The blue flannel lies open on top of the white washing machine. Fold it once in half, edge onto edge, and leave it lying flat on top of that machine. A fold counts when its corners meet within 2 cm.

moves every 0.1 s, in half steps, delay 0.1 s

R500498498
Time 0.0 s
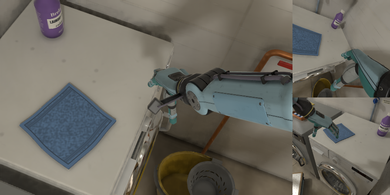C559 R532679358500600500459500591096t515488623i521606624m504606625r487607622l472604602e575559274

Rm500498500
Ri498500500m500481499r500489501l500498501
Ri496500500m500456485r500458494l502476507
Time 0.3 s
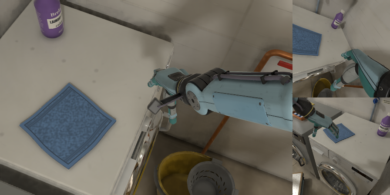C559 R532679358500600500459500591096t515488623i521606624m504605625r487606622l472604602e575559274

Ri495500500m502445462r502437467l506446496
Rm502459456r503450448l507439468
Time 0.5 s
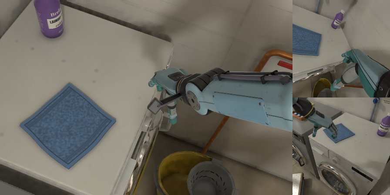C559 R532679358500600500459500591086t515488623i518605624m504572617r487576620l473589608e575559274

Ri498500500m502483469l505462455
Rl501489465
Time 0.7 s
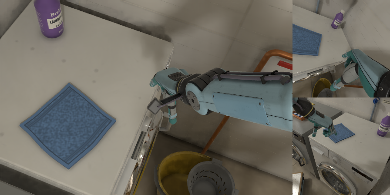C559 R532679358500600500459500591072t515488623i516604624m506545585r490540580l478541586e575559274

Rm500499494l500500486
Rm500500496r500501495l501500495
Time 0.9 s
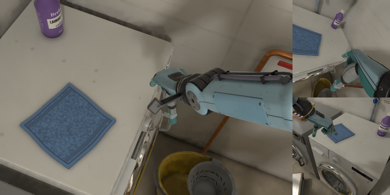C559 R532679358500600500459500591072t515488623i515605624m506544578r490540571l478538564e575559274

R492500499l501501497
R478506500500498500500l500501497
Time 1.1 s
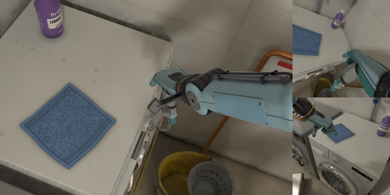C559 R532679358500600500459500591072t515488623i515605624m506543575r490540568l479538562e575559274

R456512499500494500500r500500499l500501499
R436518499500492500500
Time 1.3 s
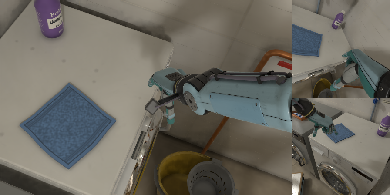C559 R530680358500600500458500591072t515488623i515605624m506544575r490541566l479539560e574560274

R416524500500490500500
R398530499500488500500
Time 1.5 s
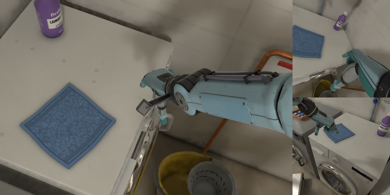C559 R524681358500600500456500590072t515488623i515605624m506544575r490541566l479539560e571561276

R388536500500486500500
R384538498500484500500
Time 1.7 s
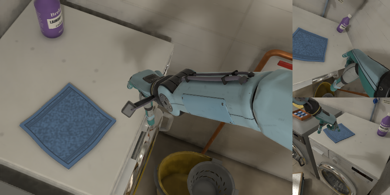C559 R516684358500600499453501588072t515488623i515606624m506544575r490541566l479539560e566563278

R384542498502484500500
R384544498502484502500
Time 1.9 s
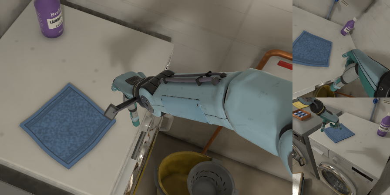C559 R506688358501600499449501586072t515488623i515606624m506544575r490541566l479539560e559566280

R384546500500482502500
R386548500500480502500
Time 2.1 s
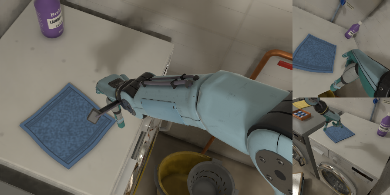C559 R498691358501600500446501584072t515488623i515606624m506544575r490541566l479539560e553570283

R390554500500478500500
R392560500500474500500
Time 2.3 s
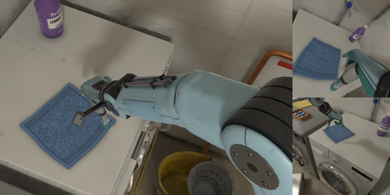C559 R486696359501600500440501580072t515488623i515606624m506544575r490541566l479539560e548574286

R404564499500472500500
R420566500500472502500
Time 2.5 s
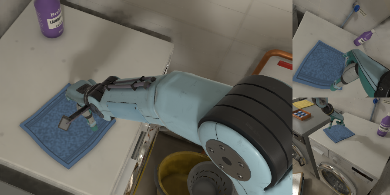C559 R477701359501600499434501575072t515488623i515606624m506544575r490541566l479539560e543579290

R444562500500474502500
R466554500500480502500
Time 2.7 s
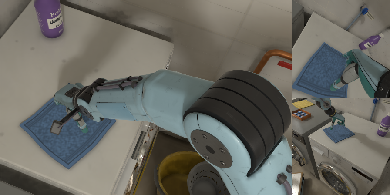C559 R470707359501600499428501569072t515488623i515606624m506544575r490541566l479539560e540585295

R484538499500486502500
R494520498
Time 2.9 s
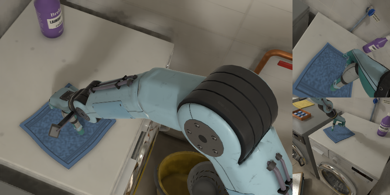C559 R467712359501600499424501565072t515488623i515606624m506544575r490541566l479539560e539589301

hold
hold
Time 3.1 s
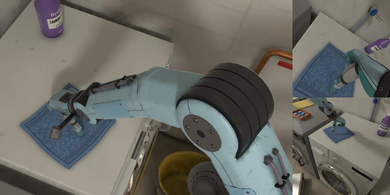C559 R467714359501600499423501564072t515488623i515606624m506544575r490541566l479539560e539591303

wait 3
R502496498
R504494498
hold
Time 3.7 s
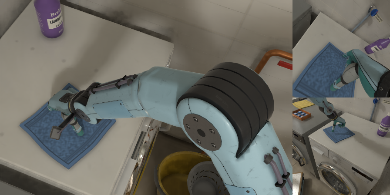C559 R467714359500600499423501563072t515488623i515606624m506544575r490541566l479539560e539591303

R502496498
hold
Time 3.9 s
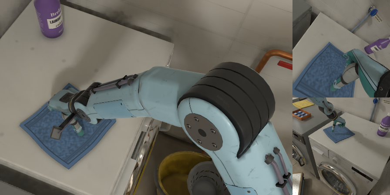C559 R467713359500600499423501563072t515488623i515606624m506544575r490541566l479539560e539591303

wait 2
R502502498
R502508498
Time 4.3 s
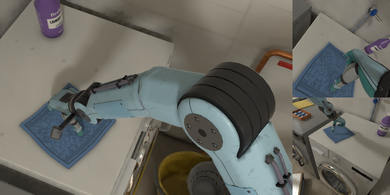C559 R467714359500600499423501563072t515488623i515606624m506544575r490541566l479539560e539591303

R502512498
R500512498
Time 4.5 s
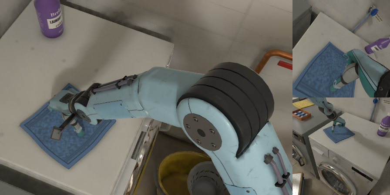C559 R467715359501600499423501563072t515488623i515606624m506544575r490541566l479539560e539591303

R500512498
R500512498
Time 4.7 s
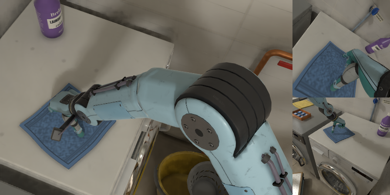C559 R467716359500600499423501563072t515488623i515606624m506544575r490541566l479539560e538592304

R502512498
R502512498
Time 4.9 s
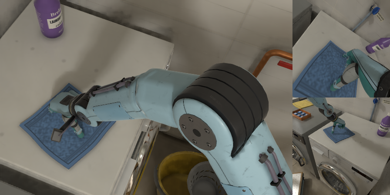C559 R467717359500600499423501563072t515488623i515606624m506544575r490541566l479539560e538593304

R502512498
R502512498
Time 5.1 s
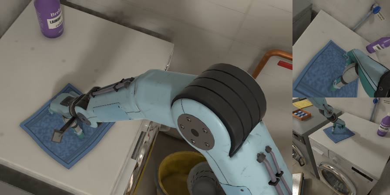C559 R467718359500600499423501563072t515488623i515606624m506544575r490541566l479539560e537593304

R502498498
hold
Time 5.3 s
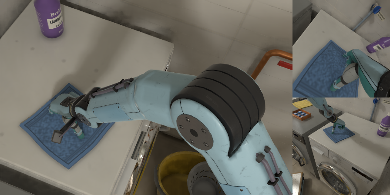C559 R467718359500600499423501563072t515487623i515605624m506544575r490541566l479539560e537594304

hold
hold
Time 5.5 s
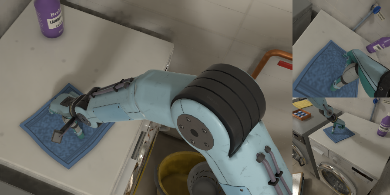C559 R467718359500600499423501563072t515488623i515606624m506544575r490541566l479539560e537593304

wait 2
R518500493500494500500
R535502486502488500500
R560502476500478500500
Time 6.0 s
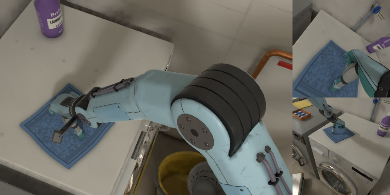C559 R467718358501600499422501563072t515488623i515606624m506544575r490541566l479539560e538593305

R576502469500472500500
R588502466500468500500
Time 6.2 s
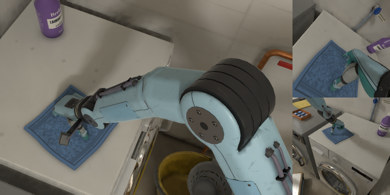C559 R471718357501600500419501559072t515488623i515606623m506544575r490541566l479539560e542592307

R590502462500466500500
R588502462500466500500
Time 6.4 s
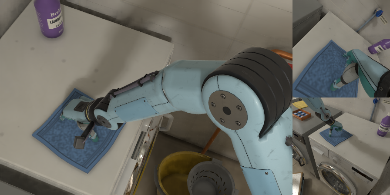C559 R476718355501600500416501554072t515488623i515606623m506544575r490541566l479539560e550590311

R582500464500470500500
R568500471498478502500i500498501
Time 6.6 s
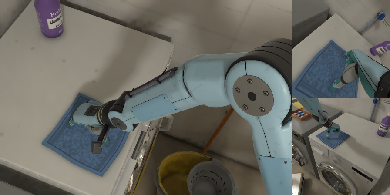C559 R485718351501600500410501543072t515488623i515607623m506544575r490541566l479539560e559589315

R552500476
R531490486t500499500
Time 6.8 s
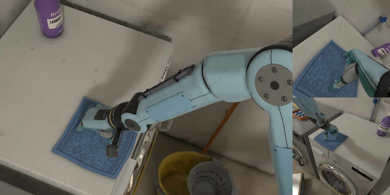C559 R490718349501600501407501537072t515488623i515606623m506544575r490541566l479539560e566588318

R516480493500498500500
R506480498t500499500
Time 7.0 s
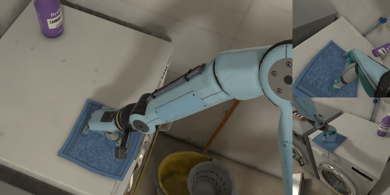C559 R494718347500600500406500534071t515488623i515605624m506544575r490541566l479539560e570588319

R502486498i500501499
hold
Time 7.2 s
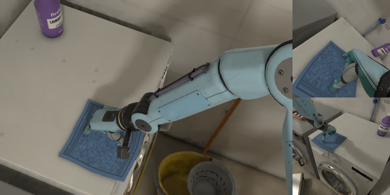C559 R495716347500600500406500534071t515488623i515604624m506544575r490541566l479539560e572586318

Ri500502499
hold
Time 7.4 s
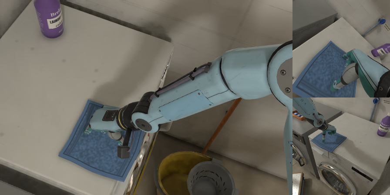C559 R495716347501600500406501534071t515487623i515602625m506544575r490541566l479539560e572586318

Rt500501500
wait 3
R498498498
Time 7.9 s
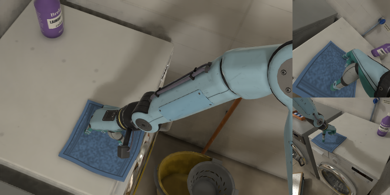C559 R495716347501600500406501534069t515488623i515601625m506544575r490541566l479539560e572586318

hold
hold
hold
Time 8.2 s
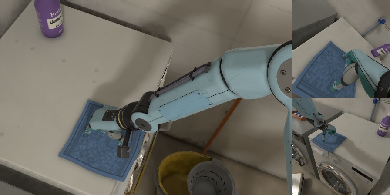C559 R495716347500600500406500534069t515488623i515601625m506544575r490541566l479539560e572586318

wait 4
R518488495505500512500t500508501i500499500
R533476492510502523500t500512501i500495500
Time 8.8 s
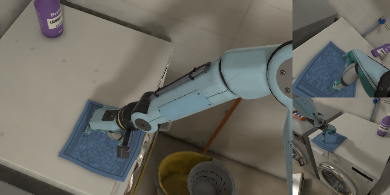C559 R495716347501600500406501534069t515488623i515601625m506544575r490541566l479539560e572586318

R555470488512502533500t500513501i500493500
R561472488515502539500t500512501i500494499
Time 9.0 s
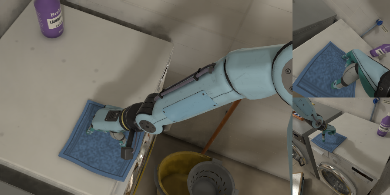C559 R497714347495600502406495534060t515495624i515596627m506544575r490541566l479539560e575585318

R569480487515500541500t500511500
R569486487515500543500t500511500i500495499
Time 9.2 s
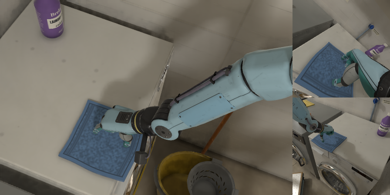C559 R501712346485599506407484534050t515503624i515591626m506544575r490541566l479539560e581584318

R571492485515500545500t500511500i500493500
R571500487515500545500t500511500i500491500
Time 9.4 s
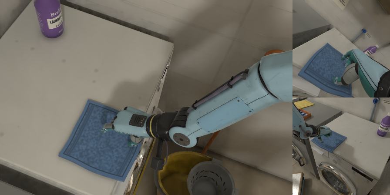C559 R507710345473596511410471533042t515510624i515589626m506544575r490541566l479539560e589585320

R569506487515500545500t500503500i500490500
R567514489515500545500t500501500i500490500
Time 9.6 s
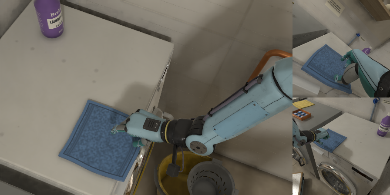C559 R512710344461591515415458531033t515516624i515584626m506544575r490541566l479539560e596589324

R563522490515500545500t500501500i500495500
R557530490515502545500i500496500
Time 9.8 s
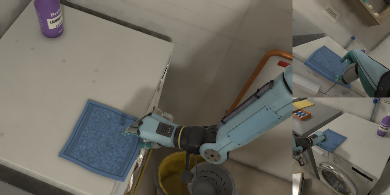C559 R517710344450584519421446529028t515517624i515577626m506544575r490541566l479539560e604595329

R544538493515502545500t500499500
R530542496517502545500t500508499i500489498m500500498r500500499l500500499
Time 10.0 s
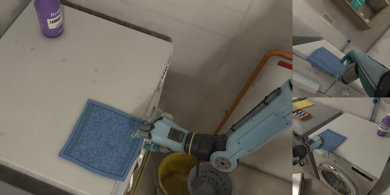C559 R522712343440576523429435527026t515518624i516575626m506544574r490541566l479539560e612605334

R510540501517500543500t500501500i500499500m501500500r500499500
R496532502515500541500t500505499i500496499m501500500
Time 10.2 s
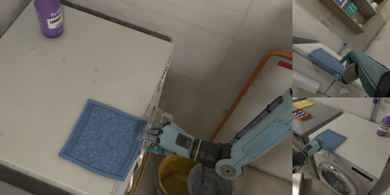C559 R525715343430567527438425524024t515519624i516572625m506544574r490541566l479539560e619617339

R482520505512500531500t500498501i500505501m500500501
R476510508508500522500t500499500l500500501
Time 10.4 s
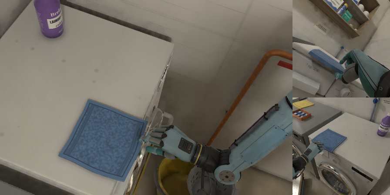C559 R525718344423556530447417520020t515522624i516570625m507543574r490540566l479539559e622629343

R480502505505500512500r500501500
hold
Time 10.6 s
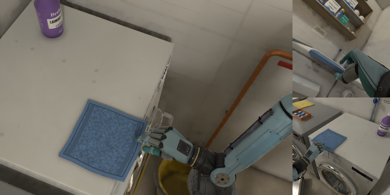C559 R523719344419549532454413518022t515521624i516572626m506544574r490540566l479539559e623636345

hold
hold
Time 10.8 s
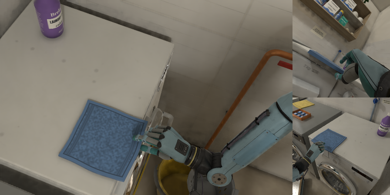C559 R521719345418547532456412517023t515521624i516573626m506544574r490540566l479539560e622638345

Rt500501501i499497500
Rt500505501i499494500
Rt500505500i500494500
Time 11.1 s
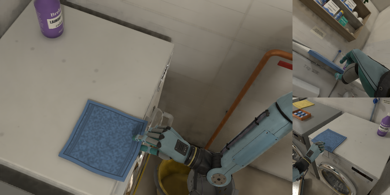C559 R521719345418547532456412517023t515521624i515573626m506543574r490540566l479539560e622638345

Rt500506500i500493500
Rt500506500i500493500
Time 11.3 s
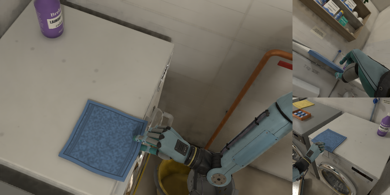C559 R521719345418547532456412517017t515524625i515569626m506543574r490540566l479539560e622638345

Rt500505500i500493500
Rt500505500i501493500
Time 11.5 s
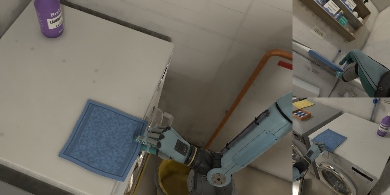C559 R521719345418547532456412517012t515527625i515565626m506543574r490540566l479539560e622638345

Rt500505500i501493500
Rt500505500i501493500
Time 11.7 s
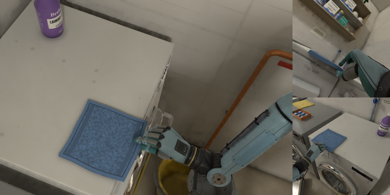C559 R521719345418547532456412517007t515530625i515560626m506543574r490540566l479539560e622638345

Rt500506499i501493499
Rt500506500i501493499
